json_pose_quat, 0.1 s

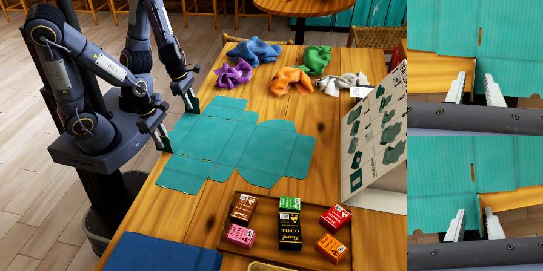R 317 -112 48, 29 -1 -96, -4 -100 0, 30. L 326 135 47, 29 -1 -96, -4 -100 0, 30. Base. Camera 842 -902 808, -33 71 -63, 93 35 -9
{"right": {"position": [0.317, -0.112, 0.048], "rotation": [0.003, 0.989, -0.021, 0.149], "gripper": 0.030}, "left": {"position": [0.326, 0.135, 0.047], "rotation": [0.002, 0.989, -0.020, 0.147], "gripper": 0.030}, "base": [0.000, 0.000, 0.000]}

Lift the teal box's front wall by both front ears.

{"right": {"position": [0.316, -0.112, 0.048], "gripper": 0.000}, "left": {"position": [0.325, 0.136, 0.047], "gripper": 0.000}}
